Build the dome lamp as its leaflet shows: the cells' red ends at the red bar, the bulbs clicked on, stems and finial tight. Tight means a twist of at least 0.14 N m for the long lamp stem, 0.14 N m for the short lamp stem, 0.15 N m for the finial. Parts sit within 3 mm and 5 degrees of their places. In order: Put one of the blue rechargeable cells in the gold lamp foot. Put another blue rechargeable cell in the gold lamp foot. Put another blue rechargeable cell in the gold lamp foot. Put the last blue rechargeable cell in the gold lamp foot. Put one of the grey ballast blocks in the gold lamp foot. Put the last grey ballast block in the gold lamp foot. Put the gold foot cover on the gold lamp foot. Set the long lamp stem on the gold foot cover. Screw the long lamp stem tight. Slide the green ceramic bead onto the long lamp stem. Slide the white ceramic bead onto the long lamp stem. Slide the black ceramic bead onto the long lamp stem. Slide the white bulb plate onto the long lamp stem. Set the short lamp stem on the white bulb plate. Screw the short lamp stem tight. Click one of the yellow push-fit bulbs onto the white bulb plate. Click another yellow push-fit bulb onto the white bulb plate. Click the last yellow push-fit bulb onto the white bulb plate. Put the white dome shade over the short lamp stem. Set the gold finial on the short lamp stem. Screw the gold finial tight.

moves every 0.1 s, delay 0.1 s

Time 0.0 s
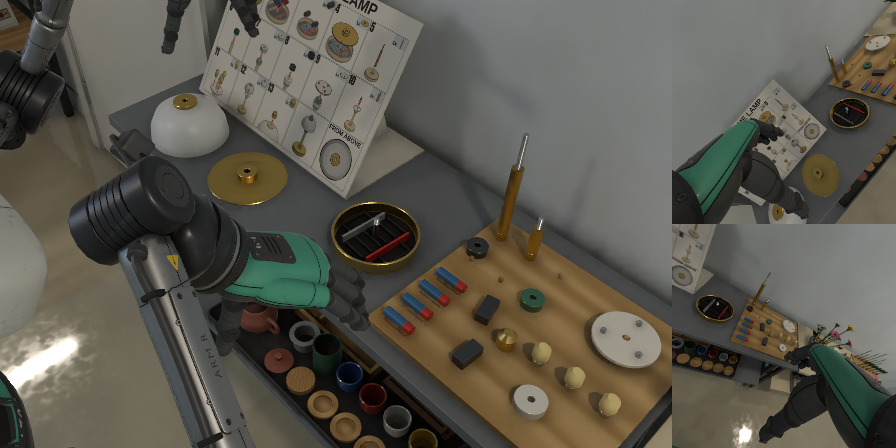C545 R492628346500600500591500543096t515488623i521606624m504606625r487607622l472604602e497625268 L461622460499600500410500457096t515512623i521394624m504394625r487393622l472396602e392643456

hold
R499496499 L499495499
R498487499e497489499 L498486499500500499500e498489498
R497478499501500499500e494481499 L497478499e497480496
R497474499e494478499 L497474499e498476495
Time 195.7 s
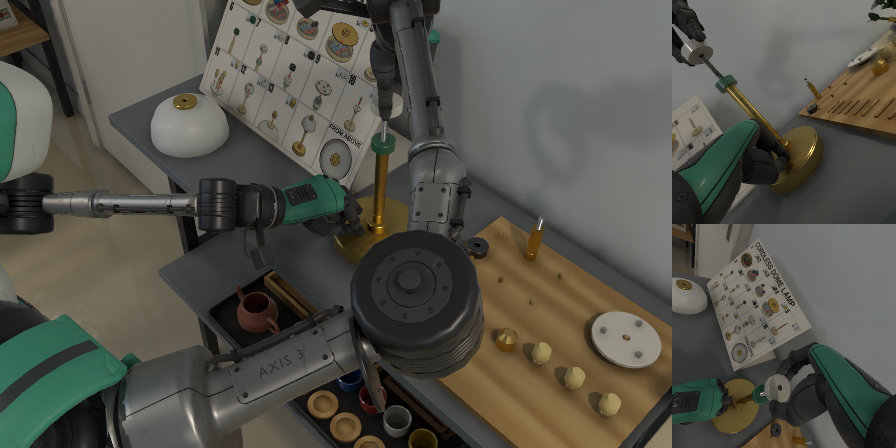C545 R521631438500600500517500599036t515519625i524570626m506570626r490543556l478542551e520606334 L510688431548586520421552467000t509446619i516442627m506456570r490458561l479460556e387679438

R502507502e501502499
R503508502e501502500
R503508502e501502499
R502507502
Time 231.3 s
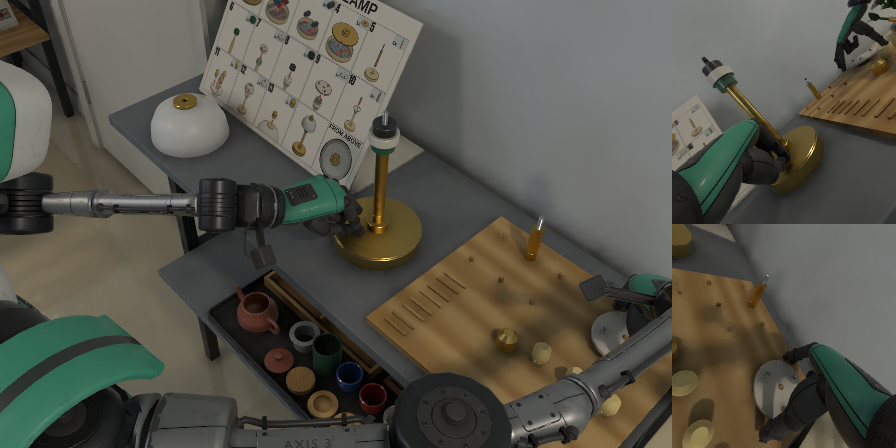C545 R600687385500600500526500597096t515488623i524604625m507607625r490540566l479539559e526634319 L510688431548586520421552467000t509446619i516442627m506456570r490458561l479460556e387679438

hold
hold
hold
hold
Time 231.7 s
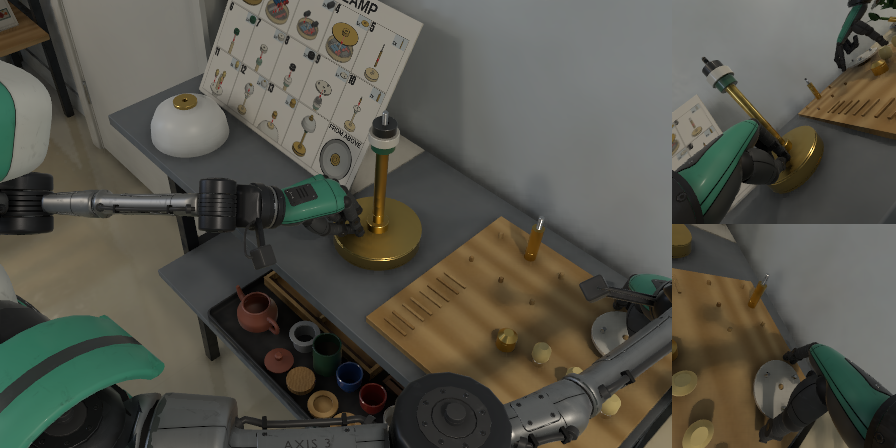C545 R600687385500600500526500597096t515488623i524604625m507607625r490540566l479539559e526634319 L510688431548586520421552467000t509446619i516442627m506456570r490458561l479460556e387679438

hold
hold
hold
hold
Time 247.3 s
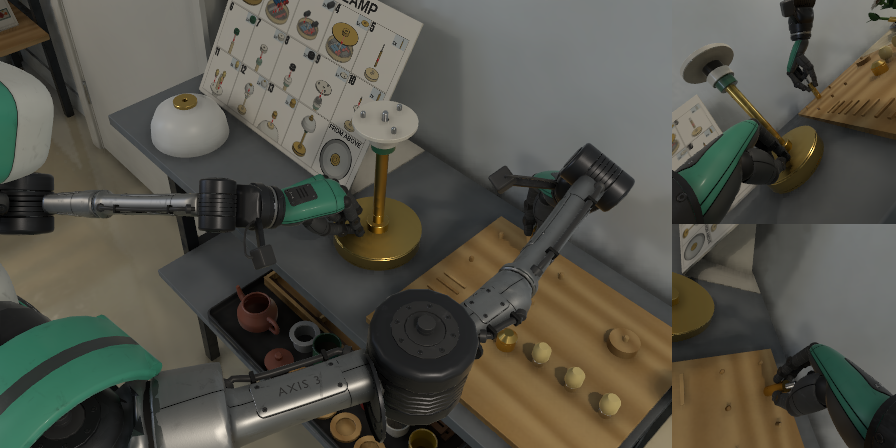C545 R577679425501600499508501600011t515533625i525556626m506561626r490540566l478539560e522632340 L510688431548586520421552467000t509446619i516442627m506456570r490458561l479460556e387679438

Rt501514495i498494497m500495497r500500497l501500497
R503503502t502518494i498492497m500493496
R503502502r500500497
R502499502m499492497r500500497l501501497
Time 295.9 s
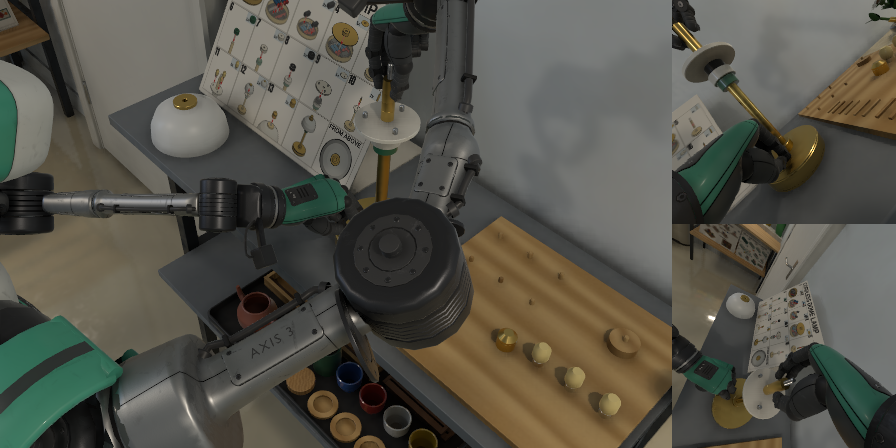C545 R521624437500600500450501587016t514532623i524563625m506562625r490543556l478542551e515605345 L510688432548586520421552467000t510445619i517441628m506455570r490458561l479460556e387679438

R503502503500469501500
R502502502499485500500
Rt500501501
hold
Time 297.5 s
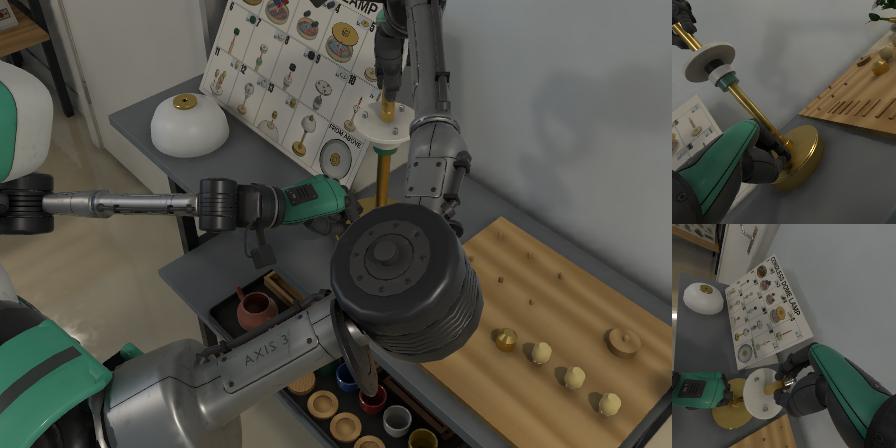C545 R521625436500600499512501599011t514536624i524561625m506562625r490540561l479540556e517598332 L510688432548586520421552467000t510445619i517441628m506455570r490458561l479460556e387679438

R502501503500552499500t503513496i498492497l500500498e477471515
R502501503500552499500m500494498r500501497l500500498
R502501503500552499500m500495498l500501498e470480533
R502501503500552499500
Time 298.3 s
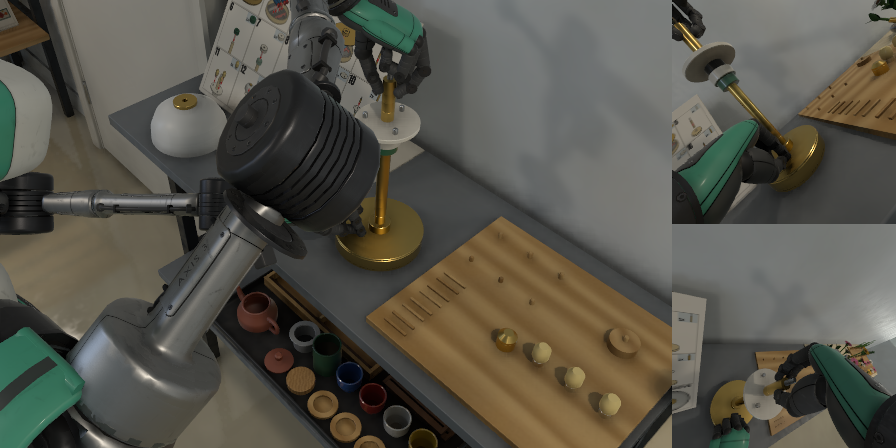C545 R520625437499600500600501493011t514536624i524561625m506561625r490541557l478541551e494584355 L510688432548586519421552467000t510445619i517441628m506455570r490458561l479460556e387679438

R503500502500517500500
R502500502500517500500r500501499
R502501502500516500500t503509497
R502500502500510500500
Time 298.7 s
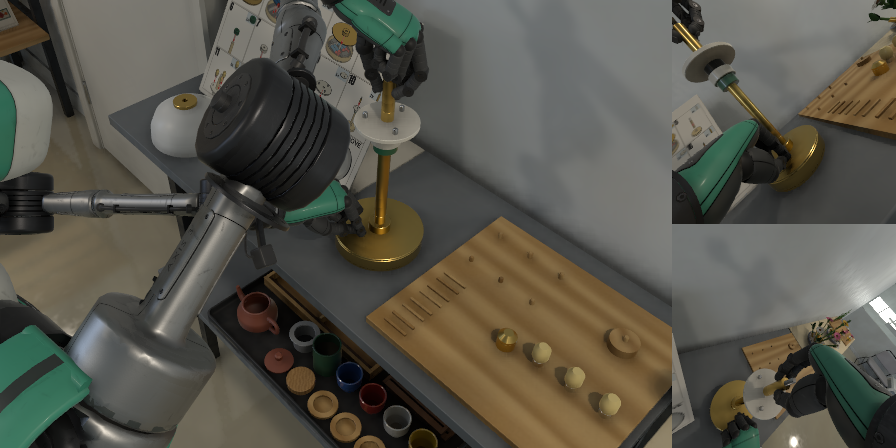C545 R520625438500600500595500470011t514535624i524560625m506561625r490542556l478542551e491586361 L510688432548586520421552467000t510445619i517441628m506455570r490458561l479460556e387679438

hold
hold
hold
hold
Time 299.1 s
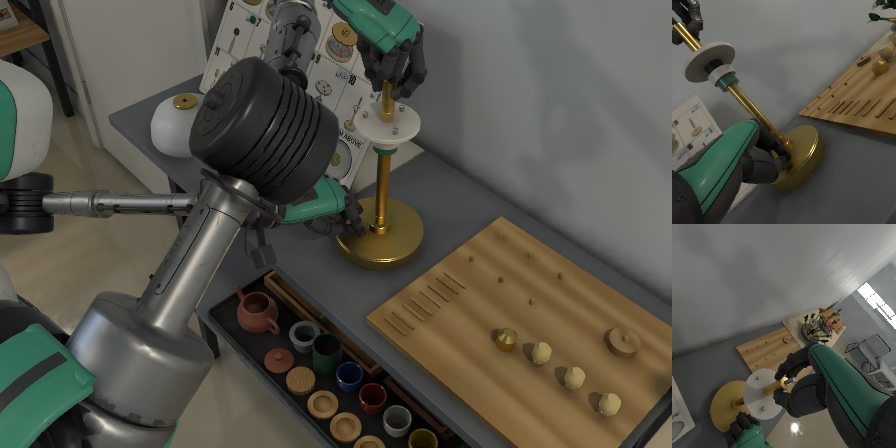C545 R520625438500600500592500462011t515536624i524561625m506561625r490543556l478542551e489588364 L510688432548586519421552467000t510445619i517441628m506455570r490458561l479460556e387679438

hold
R502499501
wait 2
R502499501499498500500t502507498i499495499m500497499
R502499501499492500500t501503499i499498499m500499499
R503500501500475501500t500499500i500501500m500501500e513486474
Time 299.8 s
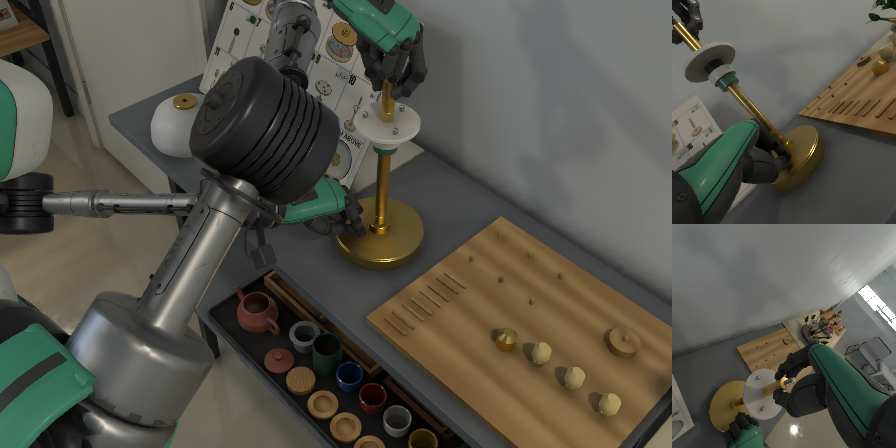C545 R520625437500600500594500467011t516535624i524561625m506561625r490543556l478542551e490587362 L510688432548586519421552467000t510445619i517441628m506455570r490458561l479460556e387679438

R503501500500457501500m500502500
R503501499499449501500t499499500i500502500m500502500
R503502500499447501500e532500454
R502503501500447501500m500499500
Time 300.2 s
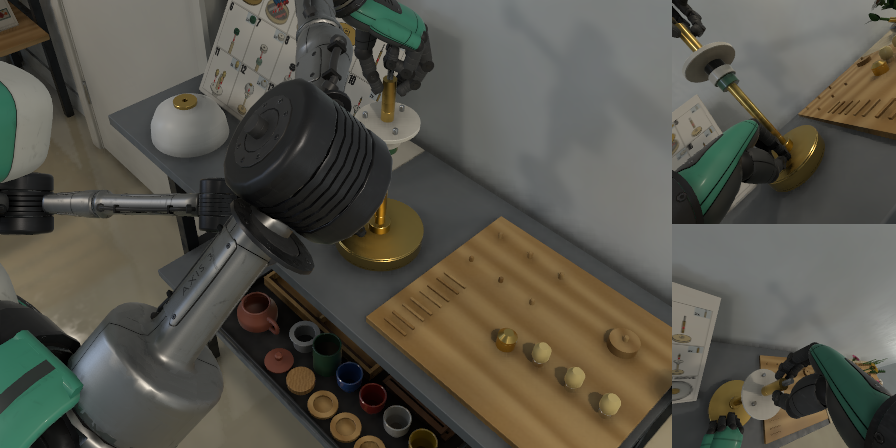C545 R520624437500600499593500536015t515533624i524563625m506563625r490543556l478542551e502583343 L510688432548586520421552467000t510445619i517441628m506455570r490458561l479460556e387679438

R502503501500447502500m500499500
R503504501499447502500e527523473
R503503502500446501500e523526483
R503503503500446501500
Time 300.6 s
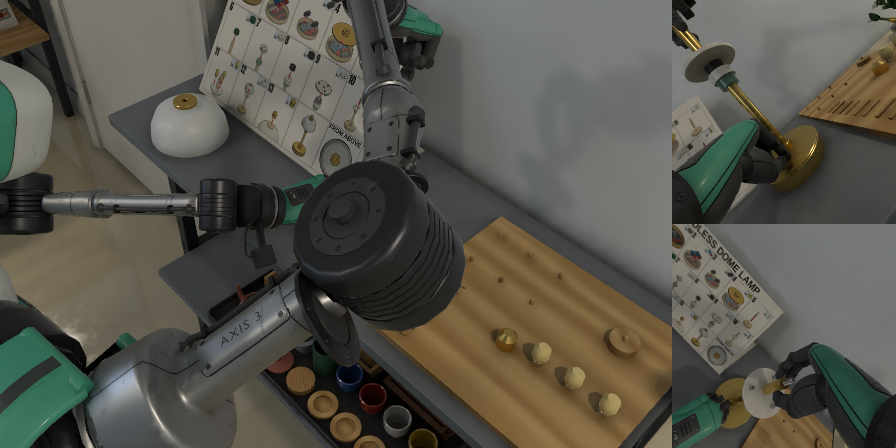C545 R520624436501600499539501592015t515533624i524564625m506563625r490543556l478542551e514592332 L510688432548586520421552467000t510445619i517441628m506455570r490458561l479460556e387679438

R504503502500447502500
R504503502499448502500e506524519
R504503503499448501500i500499500m500499500e497517531
R502502504500452501500
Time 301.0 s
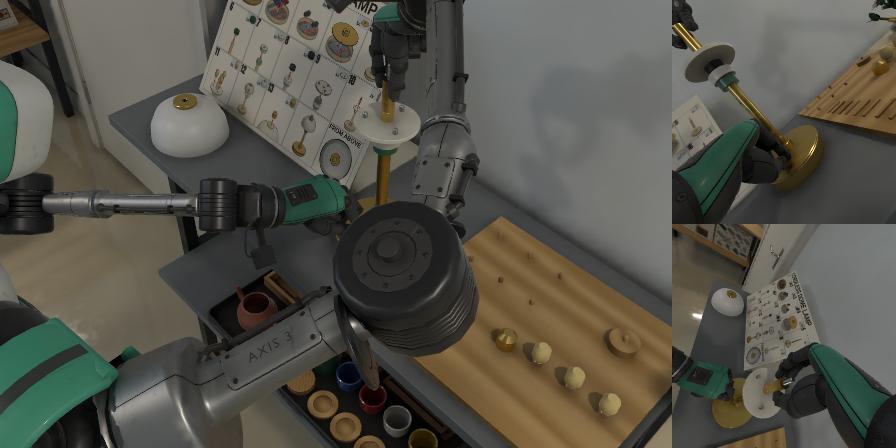C545 R521624436501600499471501596015t515533624i524564625m506563625r490543556l478542551e517601336 L510688432548586520421552467000t510445619i517441628m506455570r490458561l479460556e387679438

R503502503500458501500
R503503502500467501500
R502503502499482501500
hold
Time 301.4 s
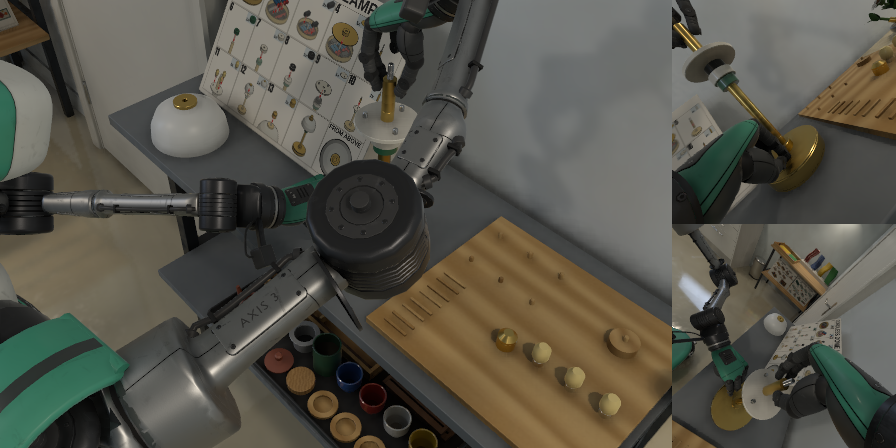C545 R521624437500600500424499565015t515533624i524563625m506562625r490543556l478542551e511605353 L510688432548586519421552467000t510445619i517441628m506455570r490458561l479460556e387679438

hold
hold
R502501502500500500500
hold
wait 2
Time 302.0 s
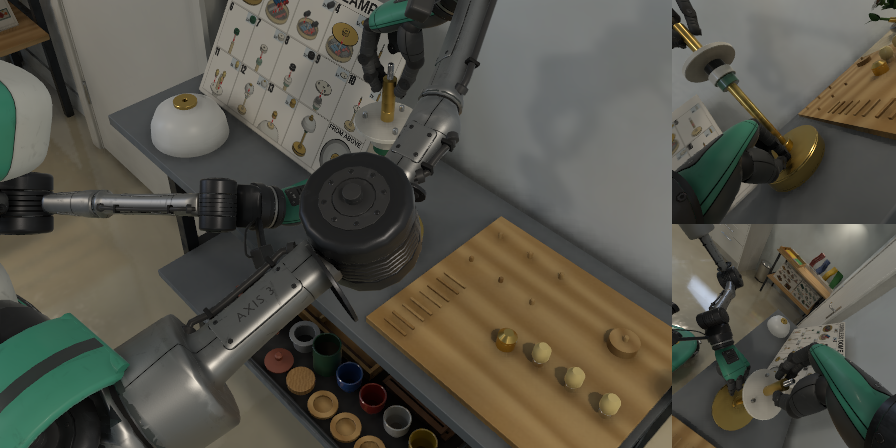C545 R521624437500600500423500564015t515533624i524563625m506562625r490543556l478542551e510605355 L510688432548586520421552467000t510445619i517441628m506455570r490458561l479460556e387679438

hold
R502503502
hold
hold
Rm500500499
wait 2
Rt500503500i500496500m500501501r500498511l501497509
R503502502500502500500t500504500m500502501
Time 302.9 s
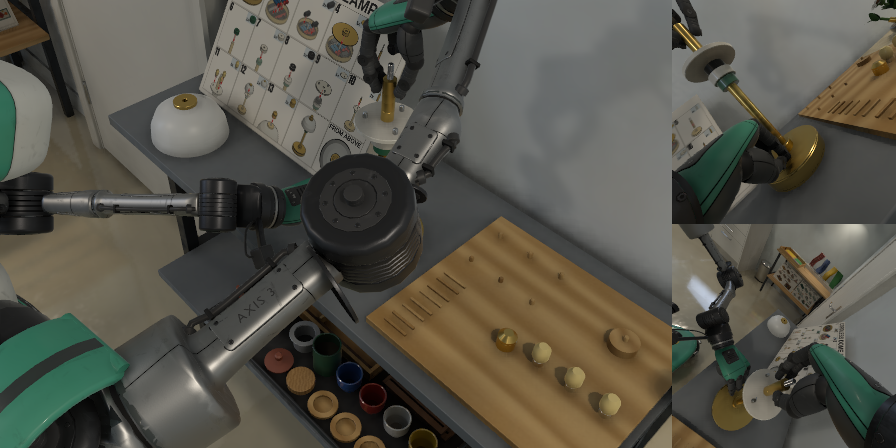C545 R521625437500600500423500564014t515533624i524562625m506563624r490542557l478541552e510606355 L510688432548586520421552467000t510445619i517441628m506455570r490458561l479460556e387679438

R503502502500507500500t500502500i500496500
R503502502500514500500i499499500m500499500
R502502502500528500500t501507498i499497499m500496499r500500499l500500499e517495467
R502503502500542500500t502511496i498495498m500494498r500500497l500500497
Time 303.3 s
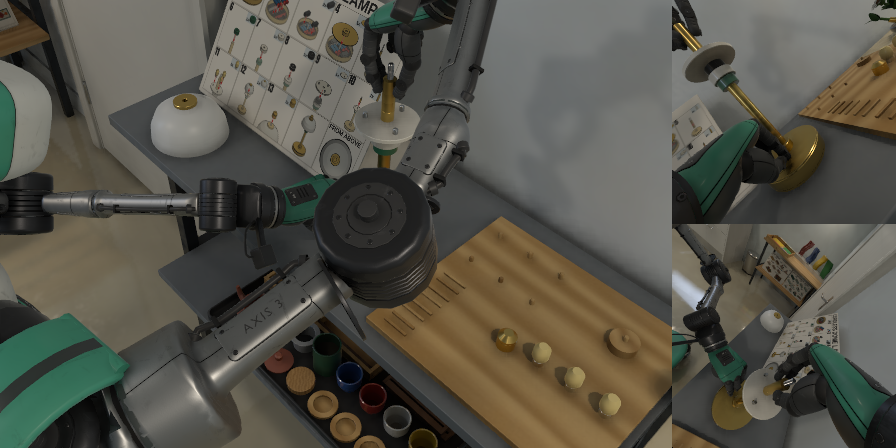C545 R521625437500600500435500576013t515534625i524561626m506564625r490541566l479539559e513606351 L510688432548586520421552467000t510445619i517441628m506455570r490458561l479460556e387679438

R502503501500549500500t502510497i499496498m500497499l501500497e510484457
R501502501501551500500t502510497i499494498m500497499r500500497l501501497
R501502502501551500500t502511497i499493498r500500497l501501497
R501502503500551500500t502512496i498492497m500496498e487473491
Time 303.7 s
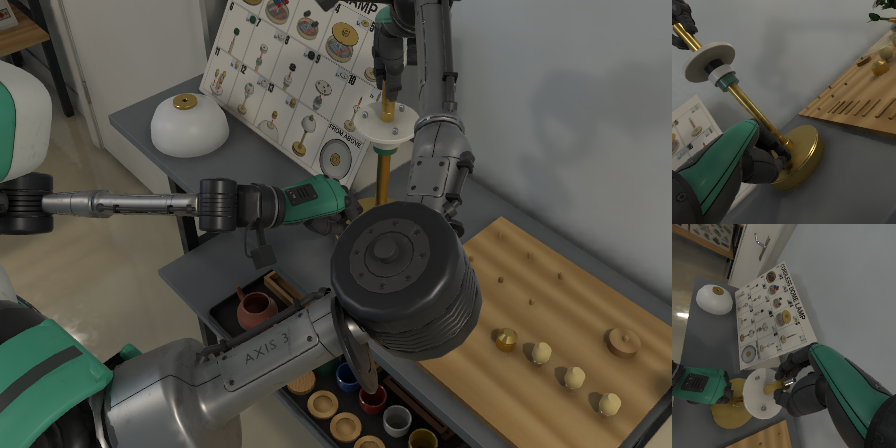C545 R521625436500600500502500600011t514536624i524561625m506562625r490541563l479539556e517599334 L510688432548586520421552467000t510445619i517441628m506455570r490458561l479460556e387679438

R501502503500552500500t503513495i498492497m500495498r500500497l500500498
R501502503500552500500r500500497l500500498
R502501503500552500500l500500498e473476524
R502501503500552499500r500501497l500501498
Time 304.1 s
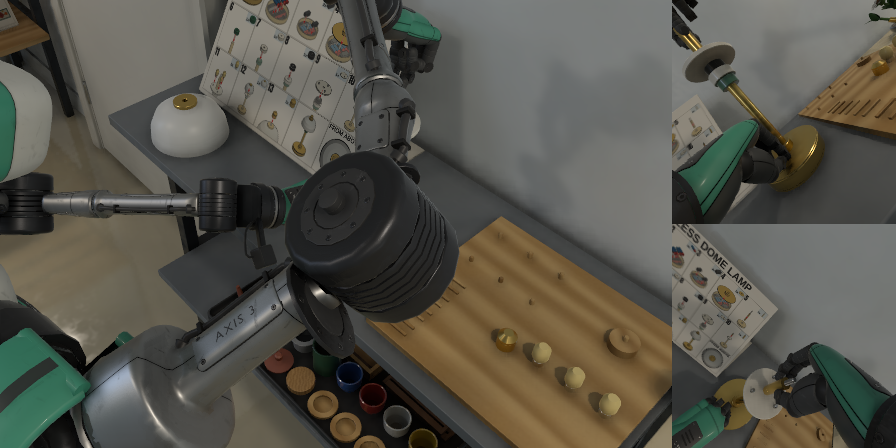C545 R520625437499600500571501570010t514536623i524561625m506561624r491541559l479540553e510588334 L510688432548586520421552467000t510445619i517441628m506455570r490458561l479460556e387679438

R502501503500552499500
R502500504500552499500
R502500504500552499500r499501499l500501499
R502500503500549500500
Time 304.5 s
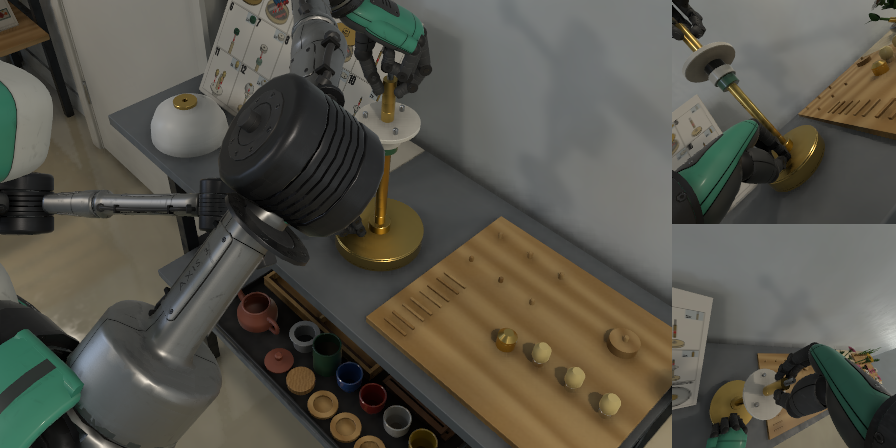C545 R520625437500600500600500499010t514535624i524560625m506561624r491541557l479541551e498583350 L510688432548586520421552467000t510445619i517441628m506455570r490458561l479460556e387679438

R501500502500532500500
hold
Rt503511497i499493498m499497499r500501499
Rt503509498i499494499m499498499
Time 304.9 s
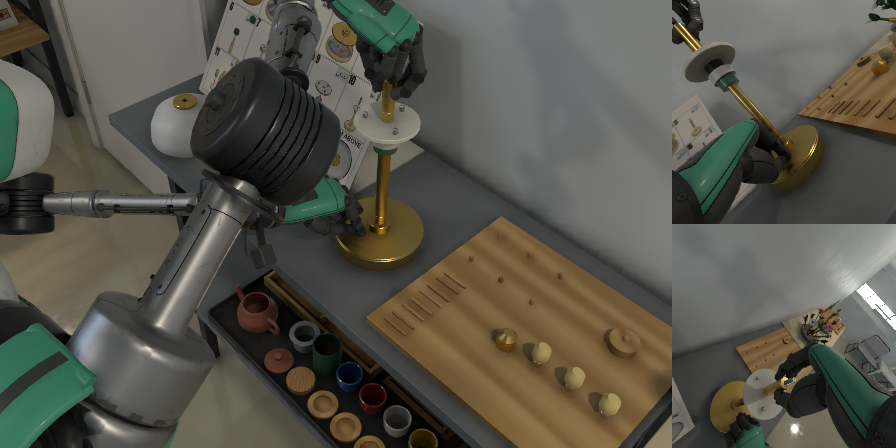C545 R520625437500600500592500462010t514536624i524561625m506561624r490542556l478542551e489588363 L510688432548586519421552467000t510445619i517441628m506455570r490458561l479460556e387679438

R502500502t502507498i499495499m500498499
R502501502499498501500t501503499i499498499m501499499
R502501502499494501500t500500499i500500499m501500500r500499501
R503501501500477501500t500499499i500501499m500501500
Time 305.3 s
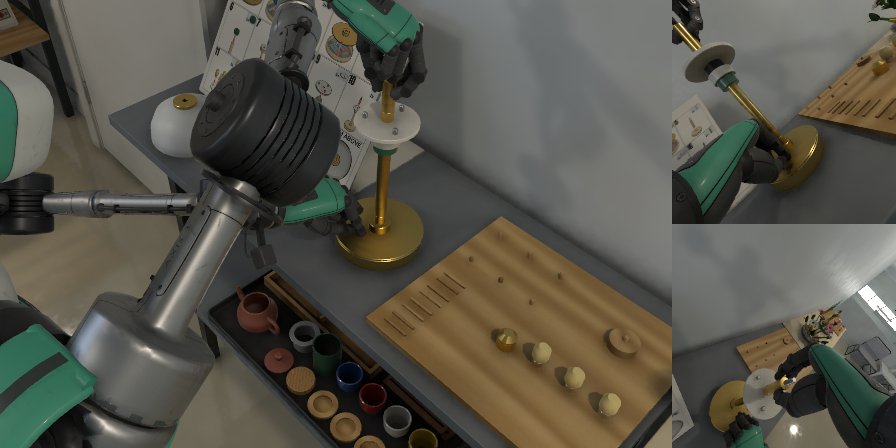C545 R520625437500600499594500466012t515535624i524562625m507562624r490543556l478542551e490588363 L510688432548586520421552467000t510445619i517441628m506455570r490458561l479460556e387679438

R503502501500458501500t500499500i500501500m500502500
R503502500500449501500m500501500e532491452
R503502500500447501500
R502502501499447501500i500499500m500499500
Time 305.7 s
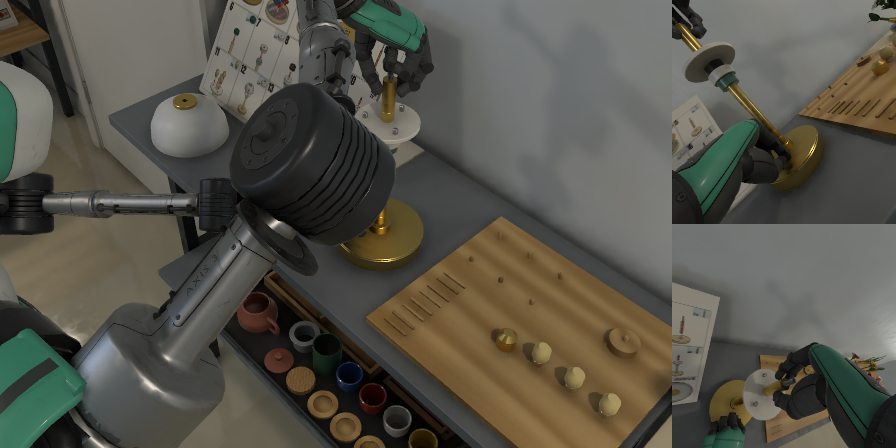C545 R520625437500600500594500535015t515533624i524563625m507563625r490542557l478542551e503585344 L510688432548586520421552467000t510445619i517441628m506455570r490458561l479460556e387679438

R503503501499447501500e529516464
R503503501500447502500
R503503502500447502500m500499500
R504503502500447502500e518528493
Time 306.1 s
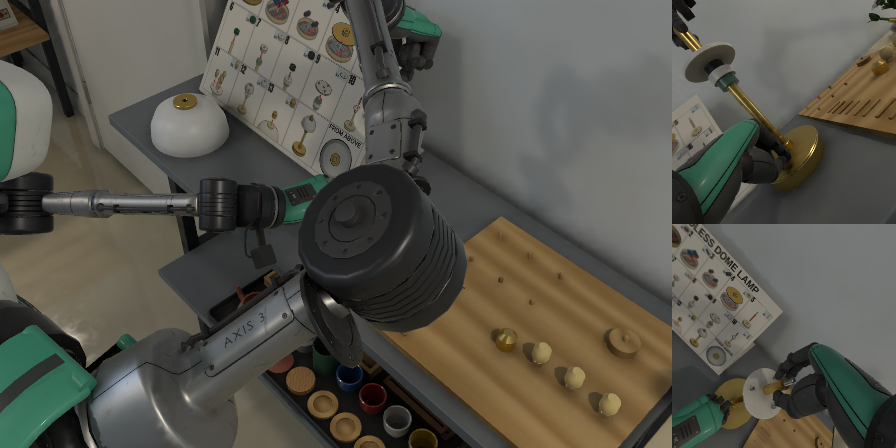C545 R520625437500600499550501587014t515534624i525563625m506563625r490542557l478542551e512591334 L510688432548586520421552467000t510445619i517441628m506455570r490458561l479460556e387679438

R504503502500447502500e512525504
R503502503500447501500e507525518
R503502503500448501500
R503503503500452502500i499499499
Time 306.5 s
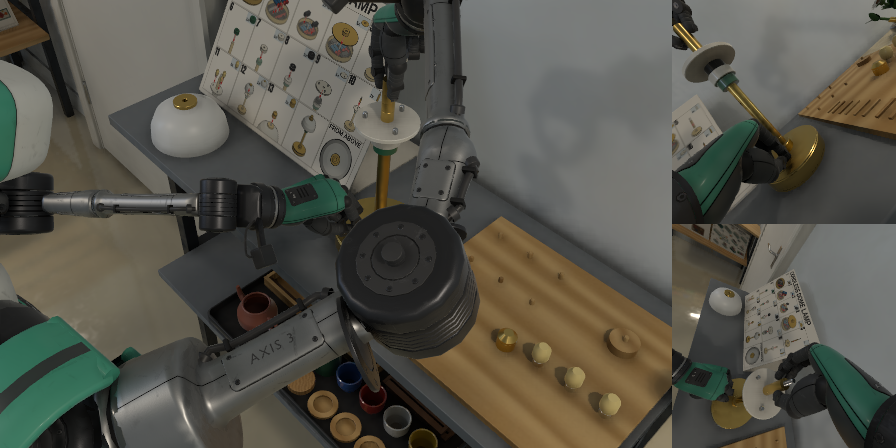C545 R521624437501600500464501593014t515533624i525562625m506562625r490542557l478542551e517604340 L510688432548586520421552467000t510445619i517441628m506455570r490458561l479460556e387678438

R503503503499457501500
R503503503499465500500
R502502503500480500500t499500499m500499499
R502502502
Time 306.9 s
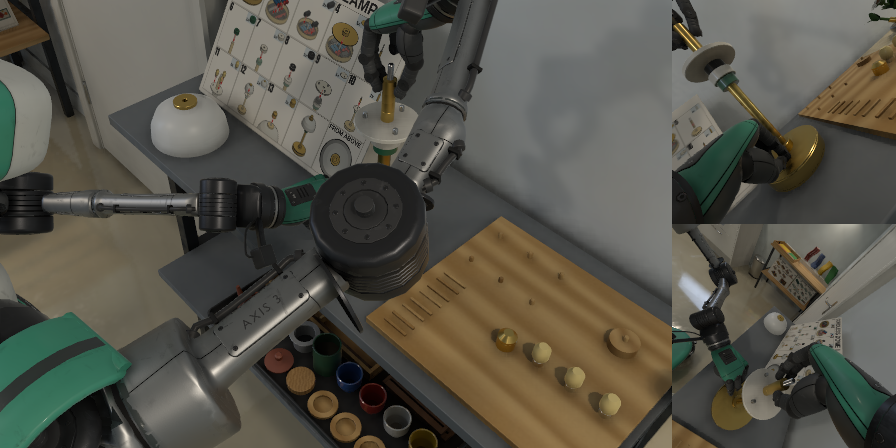C545 R521625437500600500424500566014t515533624i524562625m506562625r490542557l478542551e511607353 L510688432548586519421552467000t510445619i517441628m506455570r490458561l479460556e387678438

Rt499501499
Rm500500501
Rt501501501i500502501m500502501r500498509l501497509
R502502502499501500500
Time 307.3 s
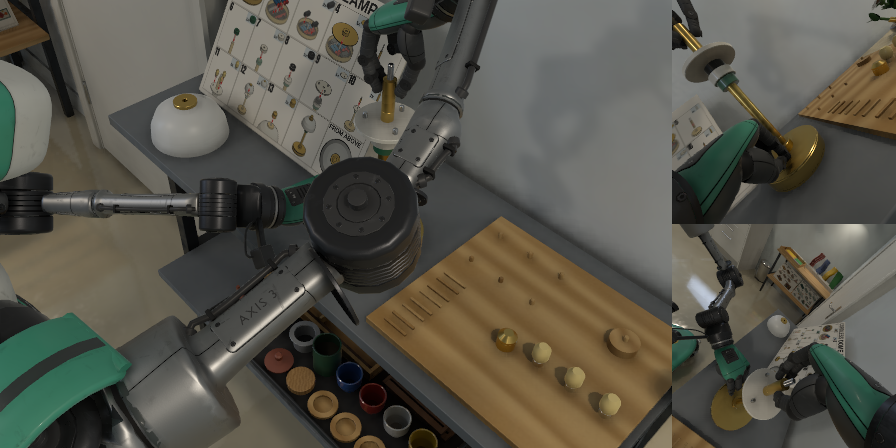C545 R521625437500600500423500564014t514533623i524562625m506562625r490541558l479541552e510607355 L510688432548586520421552467000t510445619i517441628m506455570r490458561l479460556e387678438

R502502502499503501500t501501500i500501500m500499500
R503502502500508501500t501506498i499496499m500496499r500501500l500501500e506496488
R503502502500516500500t502512496i499493498m499493498r500500497l500500497
R502502501500531500500r500500497l501500497
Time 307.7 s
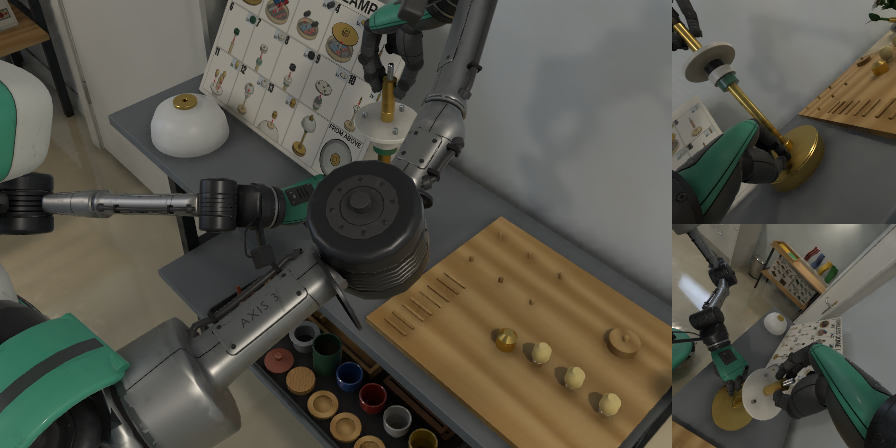C545 R521625437500600500429500571013t515534623i523562625m506561625r490540564l479539558e511606353 L510688432548585520421552467000t510445619i517441628m506455570r490458561l479460556e387679438

R501501501500544500500t502508498i500496499m500496499r500500497l501500497
R501501500501549499500t502508498r500500497
R501501501501551499500t502510497i499495498m500496498l500500498e502480469
R500502502500552500500t502511496i499494498r500500497l500500498
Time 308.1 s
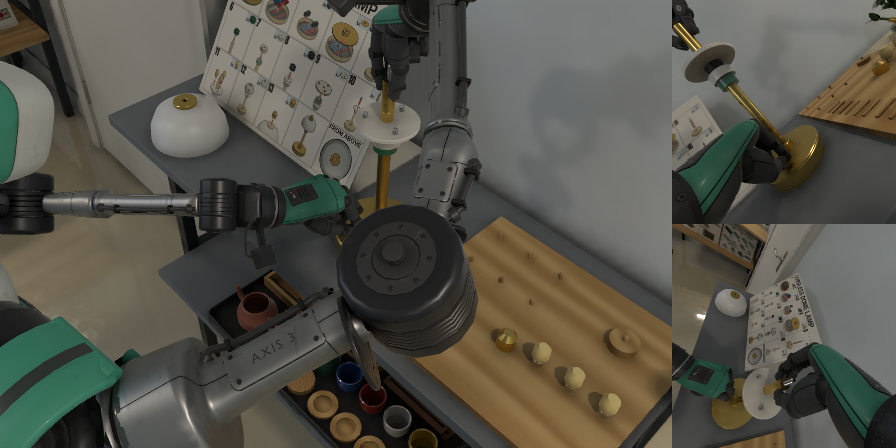C545 R521625437500600499496501600011t514535623i524561625m506560625r490540560l479539555e518600334 L510688432548586520421552467000t510445619i517441628m506455570r490458561l479460556e387679438

R500502502500552500500t502512496m500494497l500500498e487472493
R500501503500551499500r500501497l500501498
R501501503500551499500t503511497m500494498
R501501503500552499500l500501499e473476526
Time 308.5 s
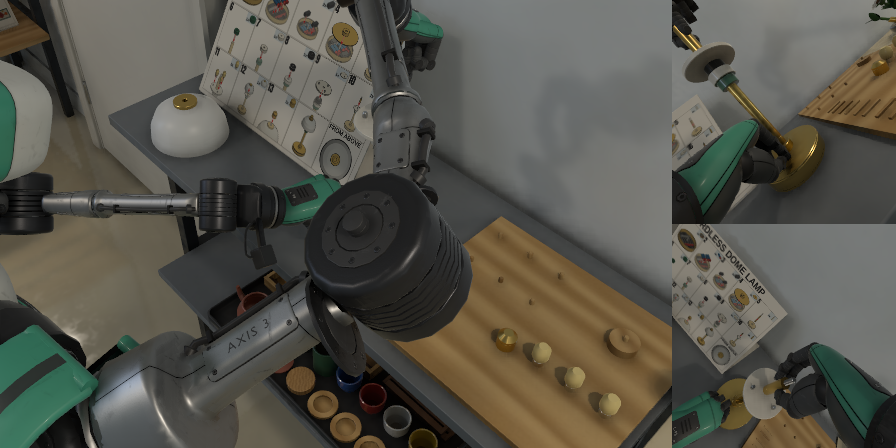C545 R520625437499600500567501574010t514536623i524561625m506560624r490540557l479540552e511589335 L510688432548586520421552467000t510445619i517441628m506455570r490458561l479460556e387679438

R501501504500552499500
R501500504499552499500i498493498r499501499l500501499e467488542
R502500504499549499500e467495544
R502500504499536498500
